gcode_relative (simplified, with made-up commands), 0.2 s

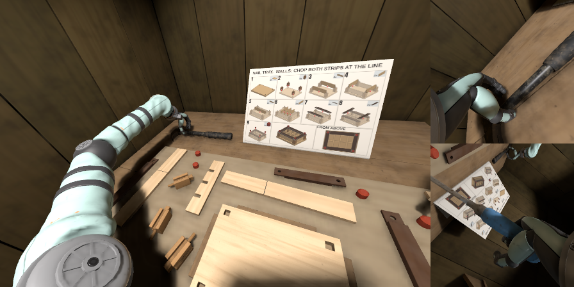R 590 -166 255, 97 -15 -19, 18 97 15, 0, tips 8 22 101, 16 29 63, 5 29 58. L 600 610 34, 0 0 -100, -96 -29 0, 37, tips 12 -15 104, 18 -65 105, 3 -65 105. Base. Head 37 25. Camera 198 57 401, 59 55 -59, 59 -79 -15

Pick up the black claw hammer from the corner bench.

T2 G91 G1 X0.6 Y0.4 Z10.6 A0.0 B0.0 C0.0 S37.4
